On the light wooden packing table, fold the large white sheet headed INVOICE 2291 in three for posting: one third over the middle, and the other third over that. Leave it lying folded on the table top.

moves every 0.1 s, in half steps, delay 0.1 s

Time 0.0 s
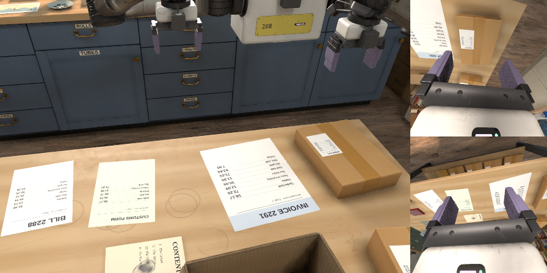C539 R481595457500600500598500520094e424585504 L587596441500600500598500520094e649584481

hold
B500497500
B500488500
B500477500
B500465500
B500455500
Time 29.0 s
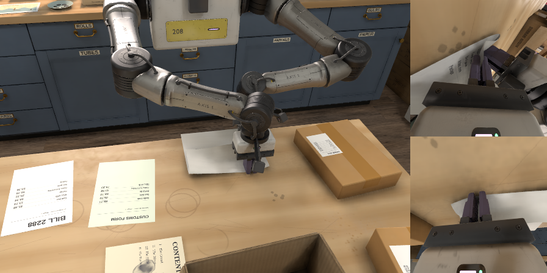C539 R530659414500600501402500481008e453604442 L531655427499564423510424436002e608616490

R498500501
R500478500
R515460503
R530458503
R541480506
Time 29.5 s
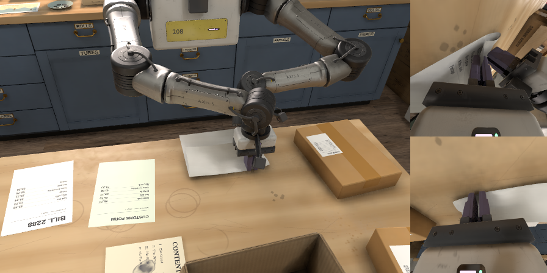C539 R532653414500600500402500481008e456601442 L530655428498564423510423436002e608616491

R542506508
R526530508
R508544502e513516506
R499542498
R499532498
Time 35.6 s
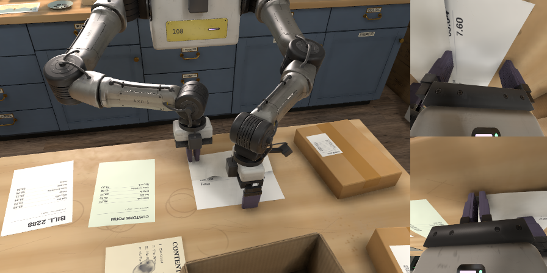C539 R491656423500600500598500521012e411609443 L524659395500600501519501402094e565606465

R499456498501500502540
R498454497500480500540
R496454493500458500540 L501510502500500500496
R492452491500446500540 L502510503
R492452491500444500537 L501510506500500500491
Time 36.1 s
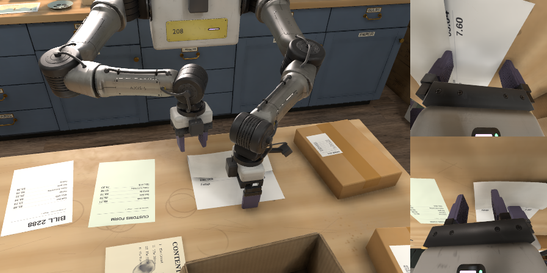C539 R490643422500600500590500545057e411602441 L524659395500600501519501402094e565606465

R491460489500446500500e498470497 L500510507
R496470489503444501500e502472496 L499510510500500500488
R500476484504442500500 L499510510
R504482479504440500500 L501510509
R505488474506438499500 L500510507
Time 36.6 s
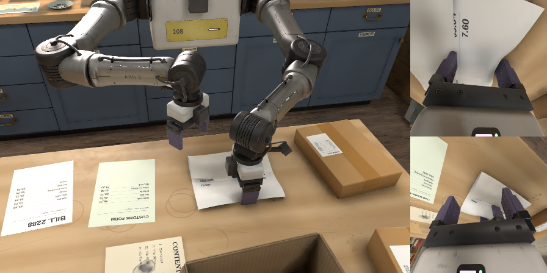C539 R490635417500600502554498584085e412596441 L524659396500600501518501402080e566606466

R504494472507442500500
R503498482504464500500
hold
hold
hold
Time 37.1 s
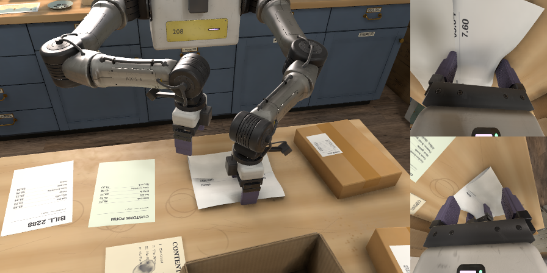C539 R491634412499600505528495596085e415596440 L524659396500600501519501402080e566606466

hold
hold
R499504505
hold
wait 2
R504500486502482499500 L499506505490500499500e522494506
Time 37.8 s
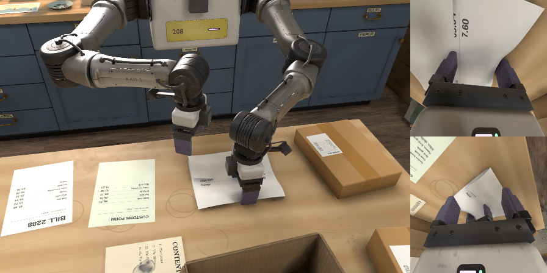C539 R490634413499600505528495596085e415596440 L524659396500600501519501402080e566606466

R507498468503464498500 L500500507477500497497
R510496462505458497500 L500496507468500493500
R511498463505460497500 L501494509463500492500
R509500467504460500500 L499492510456500493500
R508500470504462500500 L499492510455500494497
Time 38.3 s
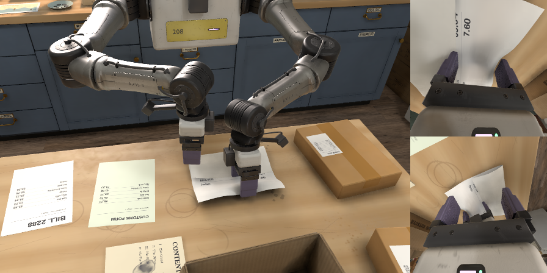C539 R493633403499600510493490599085e422595439 L524655397505596473518472406076e578604469

R510500473504476500500 L498494513455500491500
R511500475504492500500 L498492513455500491500
R516500479507498500500 L498494513456500493500
R520504483507500500500 L498496513459500494500
R527504487505500501500 L498498513464500494500
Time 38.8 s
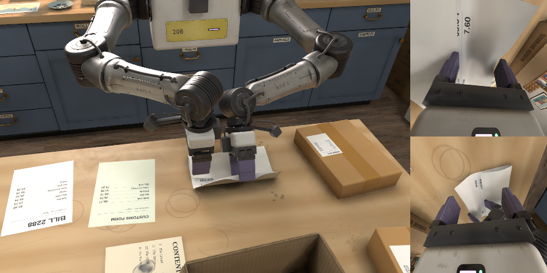C539 R497633397497599516482484597085e433594438 L523651400512577438514437424071e586604472

R530504487505500501500 L498500513469500495505
R532504491505500501500 L499502510480500498500
R529506494505500501500 L500506504493500500503
R518504499
L500512504500500500497
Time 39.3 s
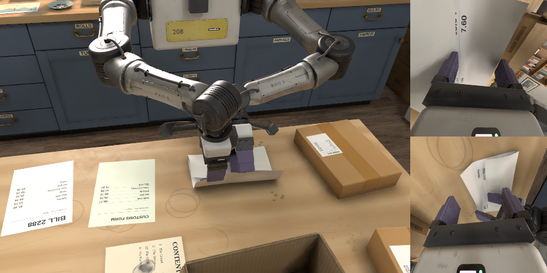C539 R504634394496598520482479596085e445594439 L523650401513567427512426434074e588606473

R499502503
L499508503500500500504
hold
hold
hold
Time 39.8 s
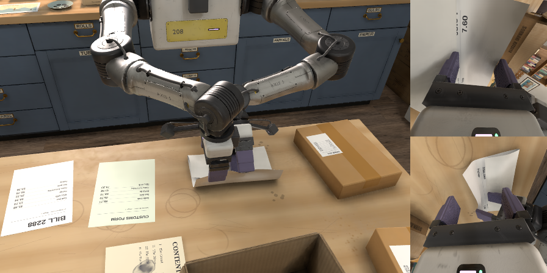C539 R504634394496598520482480596085e445594439 L523650401514566427512425435072e588606473

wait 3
R501530497503500501470
R501556495505500501500e520522507
R502558499505500501500e519522505
R501544502504500500500e512520505
R498532504e501516502
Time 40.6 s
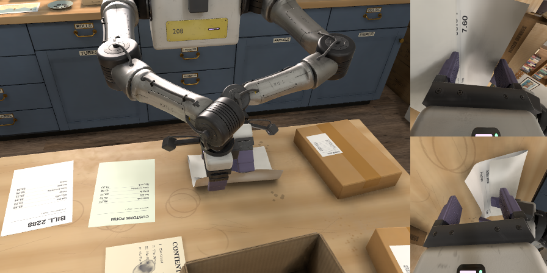C539 R504644393496597523482476595068e449599440 L523650401514566426512425435072e588606473

R498520508
hold
hold
R499500503
R499502503500500500460
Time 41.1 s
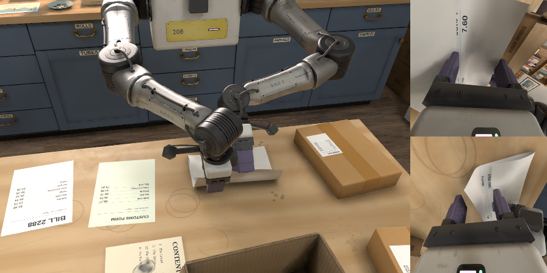C539 R504648394496597524482476595055e448600440 L523650401514566426512425435072e588606473

R499502503500500500460
R498502501500500500460
R498500501
R499500503500500500460
R499500503500500500461
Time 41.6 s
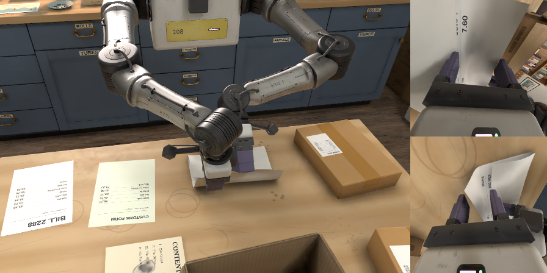C539 R504648394496597524482476595035e447600440 L523650401514566427512425435072e588606473

hold
hold
hold
hold
hold
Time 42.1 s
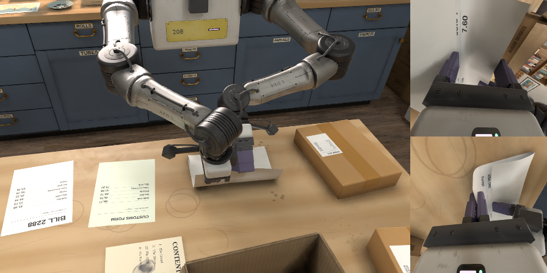C539 R504648394496597524482476595002e447600440 L523650401514566426512425435072e588606473

hold
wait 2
R500502500502502496500 L500494504497500499522e502490499
R501500497503502494500 L500476504493500500500
R501500497505502492500 L500456504490500499500
R502498496503502494500 L502446508487500498500
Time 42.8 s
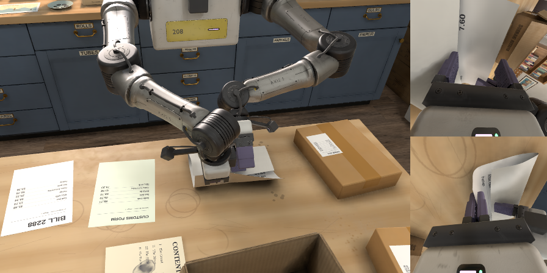C539 R504648394500597526482474595002e447601440 L523645402514563424511422438083e589603473

R502500496501502495500 L510452524485500497500
L519468540482500497500
L524492549482498497500
L525512546482498497500
L514528529487500498500e517516513
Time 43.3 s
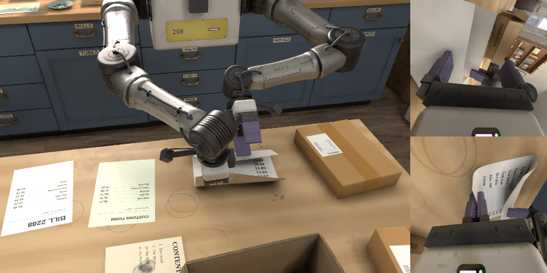C539 R505648393503596527482474595002e447601440 L528639412516550415509413451094e597603478

L503536512495500499500
L498532501497500499500
L499524498
L502516499
R500500500 L502510499
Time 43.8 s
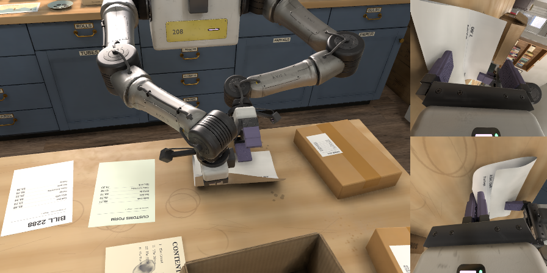C539 R504648393502596527482474595002e447601440 L528646413516547413509412454093e597607479

L500506500
L500506500
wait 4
R500498500
hold
hold
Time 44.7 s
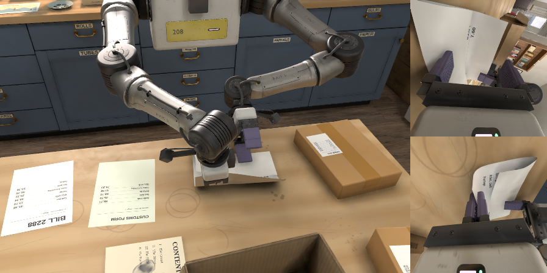C539 R504648393502596527482474595002e447601440 L528646413516547413509412454093e597607479

R500500500
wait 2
L500496500
R500500500501500497500 L501486502
L501472502
R500500500501502497500 L503464498
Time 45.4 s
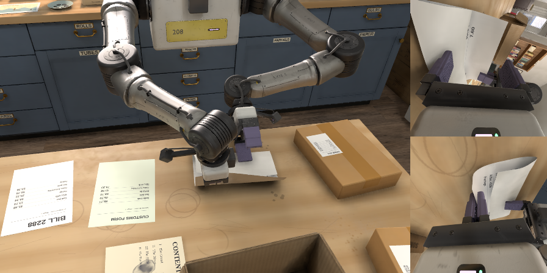C539 R504647393504596527482474595002e447601440 L529644413516547413509412454094e597605479

L507466491502500499500
L510472489504500500500
R500502500 L508484493
L503494498
hold
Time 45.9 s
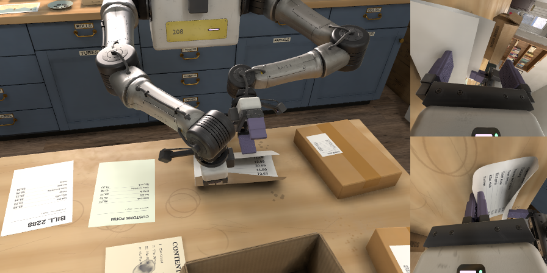C539 R505648393505596527483474595002e446601440 L530637412516549414509413452094e599601479

hold
hold
hold
L499500498
hold
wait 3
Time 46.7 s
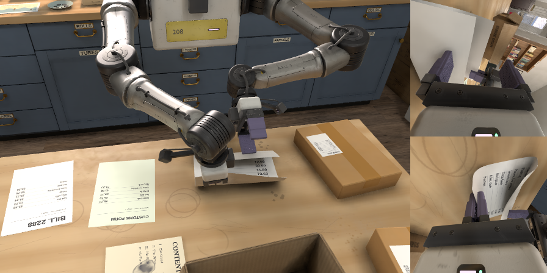C539 R504648393505596527483474595002e447601440 L530637412516549414509413452094e598601479

hold
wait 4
L503490510501500502500
L508478518503502501500
L511474523507510500500
L511476523510518501500e538470524
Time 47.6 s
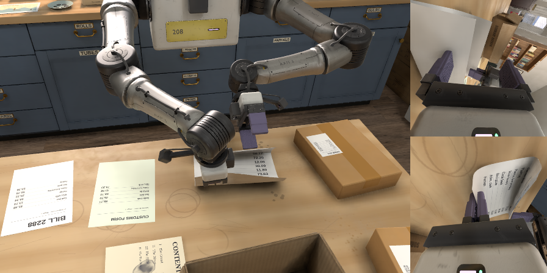C539 R504648393505596527483474595002e446601440 L531634415513551415508414450094e602599481

L509482523510514501500e527474519
L506488522507506500500e516482511
L504494514
L500498504503500501500
L500502500
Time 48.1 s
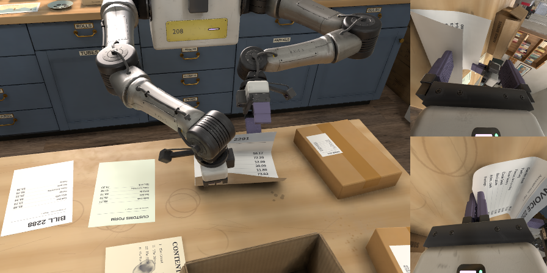C539 R504648393505596527483474595002e447601440 L533631419507556417505417444094e606595484

hold
hold
hold
hold
hold
L497508499497500499500
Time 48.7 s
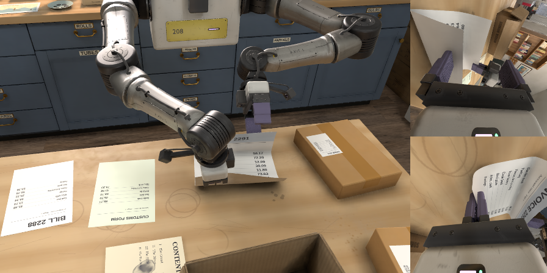C539 R504648393505596527483474595002e447601440 L533631419507556418505417444094e606595484

L496518498496500500500
L499520482496500500500
L502518468495500499500
L504520463495500499500
L503526466493500500500
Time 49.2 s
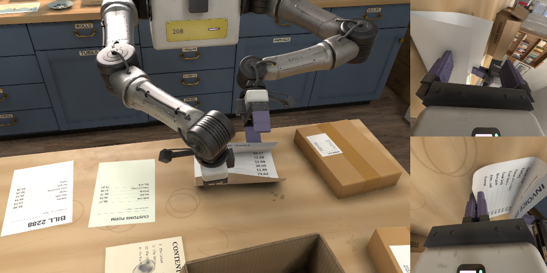C539 R504648393505596527483474595002e447601440 L533636414508552415504415448094e604599483

L503530473493500500500
L502532480493500500500
L500530488
L499528494496500500500
L499522498e495512499
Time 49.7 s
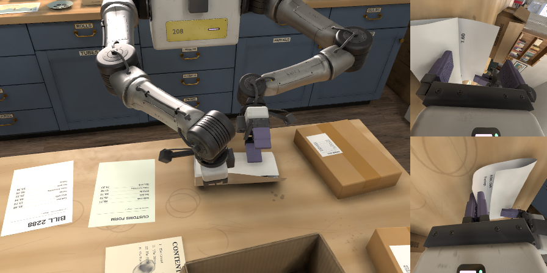C539 R504648393505596527483474595002e447601440 L533644409508547412504412453094e602605482

L500516500e496502498
L502512499
L502510499
hold
hold
hold
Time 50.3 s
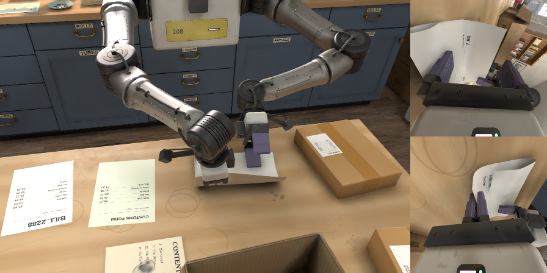C539 R504648393505596527483474595002e447601440 L533646408508547412504412453092e602606482

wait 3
R500500504485502497500
R502500511469506495500
R499502514464506494500
R502502515464506494500
R503500512464508494500
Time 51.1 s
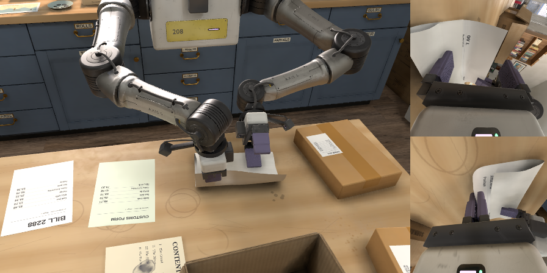C539 R505648395508600505486496599002e432602439 L533646408508547412504412453092e602606482

R501500513462508495500
R501500513462506495500e459494501
R501498513464506494500
R500500512466504494500
R499502514467500496500
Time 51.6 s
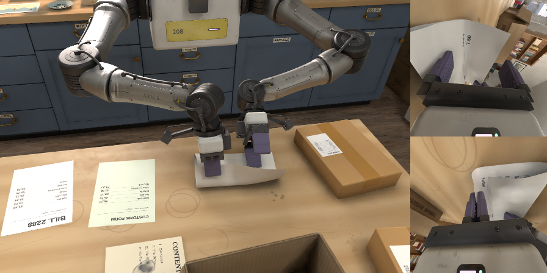C539 R505647398513594469493532595002e421602440 L533646408508547412504412453093e602606482

R499504514468500498500
R499508514468500498500
R499510514468500498500
R499510514468500498500
R500510512468500498500
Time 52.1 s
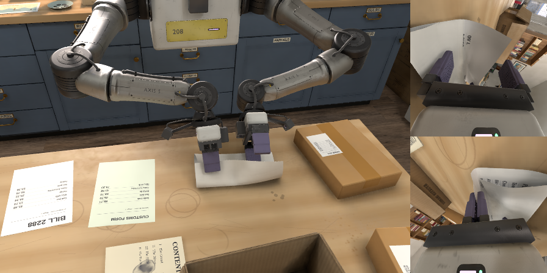C539 R504649402515581443494559581002e417605441 L533646408508547412504412453093e602606482

R498512513468500498500
R499514514478500499500
R500516516487500498500e501508502
R501516513490500499500
R500516512491498501500
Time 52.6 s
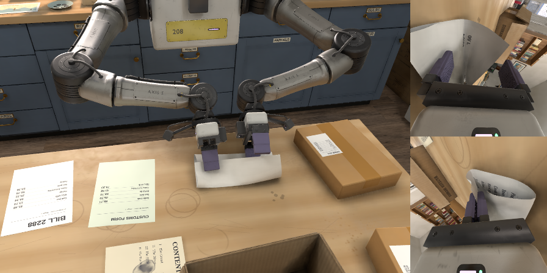C539 R504652406516566427495574567002e416608441 L533646408508547412504412453093e602606482

R499512510
hold
hold
hold
hold
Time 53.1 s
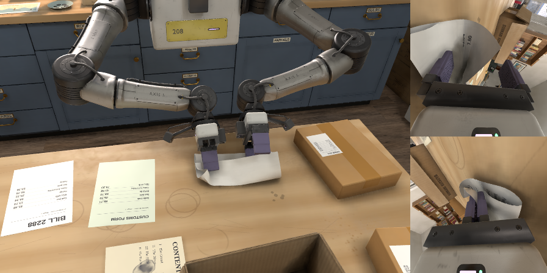C539 R504654407516564425495576564002e416609442 L533646408508547412504412453093e602606482

R501500502499500498500
hold
R501502502500500500500 L499508503500500500492
L499512503504500500500
L499516503508500502483
R499500503 L500520504508500502500
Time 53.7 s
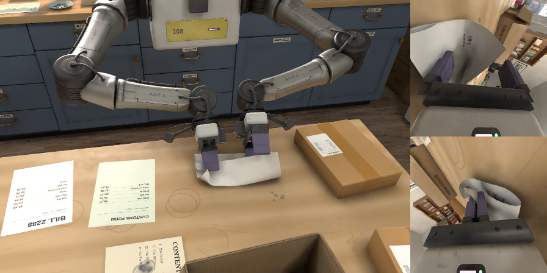C539 R504654407516564425495577564002e416610442 L533647408508549413504413451085e602605482

R499500503 L499518505508500502480
L499514503510500501500
L501512502509500499488
L499512503507500500500
L499512505508500502490
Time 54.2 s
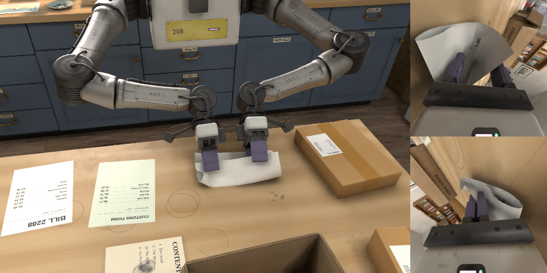C539 R504654407517564425495577564002e416609442 L533651409508556417505417445055e601606482

L499512505508500502500
L500510504507500500490
L500512504509500499500
L499510505509500499490
L500512507508500502500
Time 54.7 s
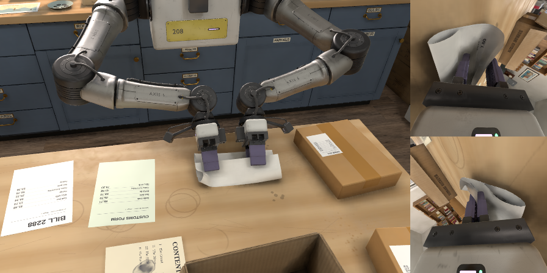C539 R504654407517564425495577564002e416609442 L533654411507562422505422438027e601606482

L499510505508500502490
L500512507509500499500
L499508505507500500500
hold
hold
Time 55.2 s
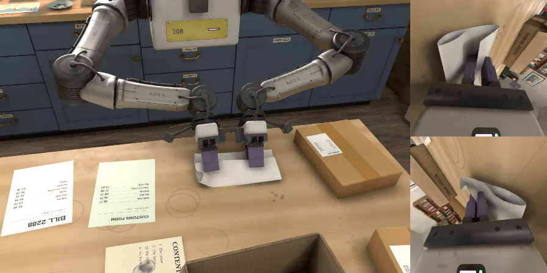C539 R504654407517564425495577564002e416609442 L533655412507566426506425434016e601606482

L499506503500500500518
L500502500497500499500
L501498497495500499529
L501494495493500500500
L500490493491500501539
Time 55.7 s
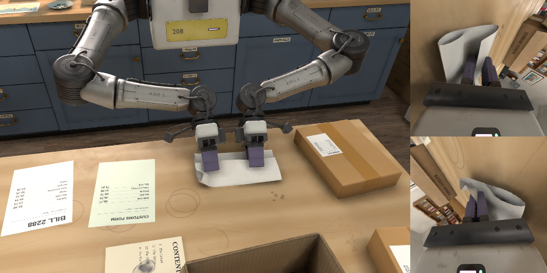C539 R504654407517564425495577564002e416610442 L533654411507564423506423437026e601606482

R500492500 L501492495491500501500
R499486503 L501494497490500499533
R500484507501498502500 L500496500492500498500
R499488510 L501500502493500500527
R500490512500496500500 L501502502494500501500
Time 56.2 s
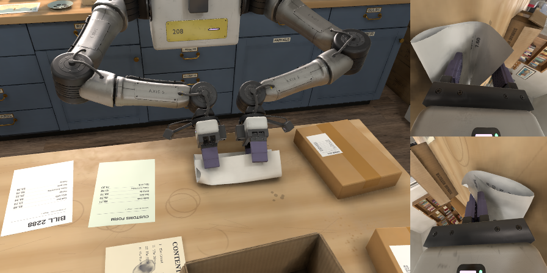C539 R504651407517564425494576564002e416608441 L533650409507555417505417445069e602606482

R499492514 L500504504493500500521
R499494514500498500500 L500504504493500500500
R499496514499498503500 L500506504494500501511
R498500517498498501500 L500504504493500500500
R498502520495498499500 L500504504493500500500e500500500
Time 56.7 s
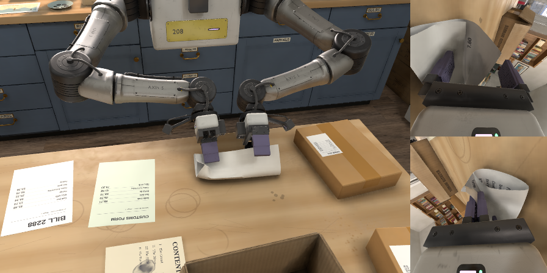C539 R504649410518564425492577563002e415607441 L533647408508548413504412452091e602606482

R496504521495500499500
R497502523495500499500
R497502523493500500500
R499506522
R498508520
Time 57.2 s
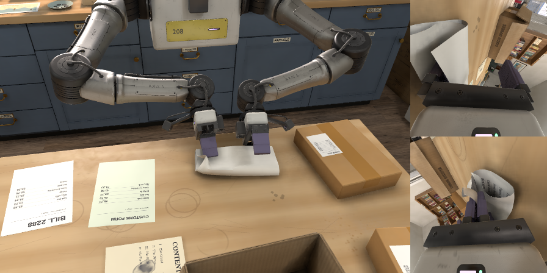C539 R503650416519559421493581559002e415609442 L533646408508547412504412453092e602606482

R498510517
R498512517
R499514514503500501500
R499510510
hold
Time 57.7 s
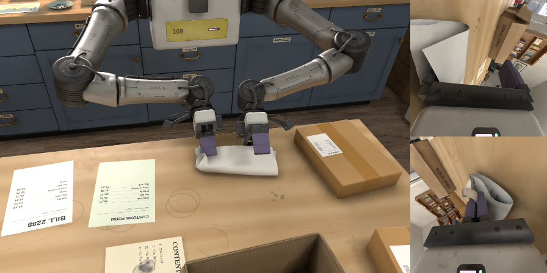C539 R503653419518560422493580560002e415611442 L534646408508547412504412453092e602605482

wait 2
L498512501
L498516501
hold
R500500504 L500516500
R502498508500502500500
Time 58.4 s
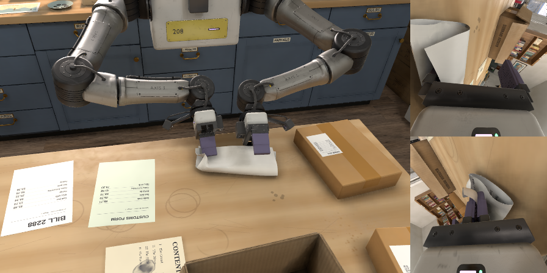C539 R503653419518560422493580560002e415611442 L533647408508547412504412453090e602606482

R504496511500506500500
R504496511500510500500
R505498513499510498500e521500497
R504498514497510499500
R503498512498510501500
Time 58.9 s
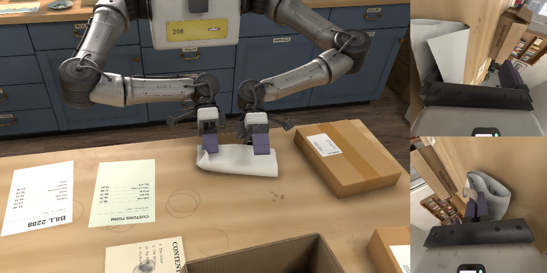C539 R504652421511559420498581559002e420612442 L533647408508547412504412453090e602606482

R503502512500510500500
R503502512500510500500
R503502512500508500500
R503504512500508500500
R503506512500510500500
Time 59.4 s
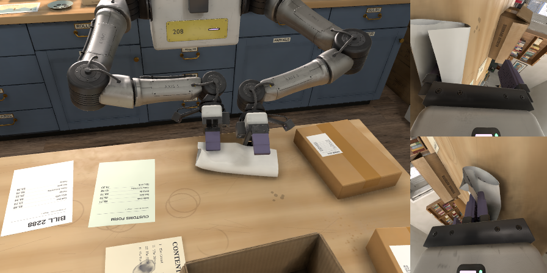C539 R505652424504558419504581558002e425614442 L533647408507547412504412453090e602606482

R503506512500508500500
R501504509
R499502505503502501500
hold
hold
